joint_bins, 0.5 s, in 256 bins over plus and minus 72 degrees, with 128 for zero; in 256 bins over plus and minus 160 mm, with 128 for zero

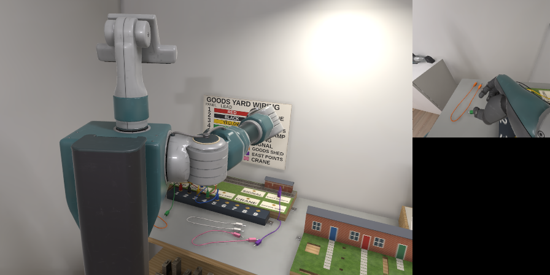R joints 95 32 -125 68 -9 63 132, 534 -46 149, -63 33 -70, 46 89 0, 13, tips 15 27 124, 15 66 125, 6 44 74, -10 40 66, -22 39 59. Torso joints 728. Camera -616 -199 675, 95 4 -30, 5 -100 2

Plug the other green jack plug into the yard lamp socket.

107 104 131 94 124 147 110 34 128 128 128 128 128 128 128 128 128 128 128 128 128 128 128 128
